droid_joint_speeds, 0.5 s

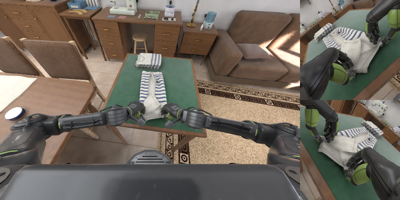R joints 40 53 -77 133 15 -59 68, 359 -73 766, 5 19 -98, 92 37 12, 12, tips 16 36 122, 21 62 124, 4 63 124, -13 61 122, -28 64 110. L joints 46 44 -81 130 16 -66 70, 367 63 767, 5 -19 -98, -92 38 -12, 11, tips 16 -36 122, 21 -62 124, 4 -63 124, -13 -61 122, -28 -63 109. Torso joints 351. Base. Head 0 55. Camera 92 23 1311, 57 -2 -82, 0 -100 2

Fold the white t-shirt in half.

[0.01, -0.01, 0.00, -0.01, 0.01, -0.01, 0.00, 0.97, 0.001, 0.009, -0.001, 0.000, -0.007, 0.000, 0.000, -0.008, 0.000, 0.000, -0.009, -0.001, 0.000, -0.010, 0.000, 0.00, 0.00, 0.00, -0.01, 0.01, 0.00, 0.00, 0.94, -0.001, 0.000, 0.001, 0.000, 0.007, -0.002, 0.000, 0.006, 0.000, 0.000, 0.010, 0.000, 0.000, 0.010, 0.000, 0.000, 0.000, 0.000, 0.000, 0.00, 0.00]
